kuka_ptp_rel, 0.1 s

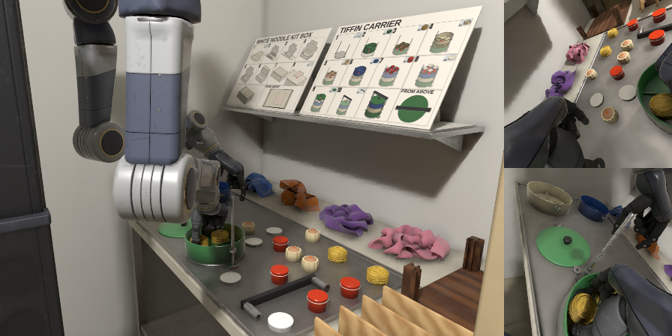R joints -21 -3 -32 77 4 -37 8, 277 120 841, -13 13 -98, 71 71 0, 31, tips 15 15 124, 15 78 125, 6 44 68, -10 41 59, -22 41 53. L joints -7 2 29 86 34 -74 -72, 425 221 902, 0 0 -100, -71 71 0, 37, tips 15 -11 124, 15 -83 125, 6 -43 75, -10 -40 66, -21 -39 59. Torso joints 780. Base. Camera -103 -690 1240, 54 81 -23, 83 -55 0

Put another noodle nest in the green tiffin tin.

R: GRIP(31.8)
R: SET_ring({ring_x 0.1, ring_y 0.4, ring_z 1.7})
L: GRIP(36.8)
